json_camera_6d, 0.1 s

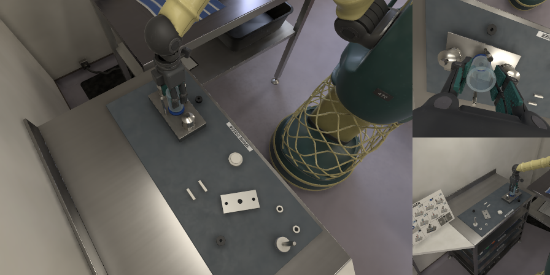R -102 -135 763, -2 43 90, 58 74 -34, 48. Camera 755, 2 -43 -90
{"arm": {"position": [-0.102, -0.135, 0.763], "rotation": [0.816, -0.516, 0.259, 0.578, 0.742, -0.340], "gripper": 0.048}}

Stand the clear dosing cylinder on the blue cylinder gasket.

{"arm": {"position": [-0.102, -0.134, 0.765], "rotation": [0.816, -0.516, 0.260, 0.578, 0.743, -0.339], "gripper": 0.041}}
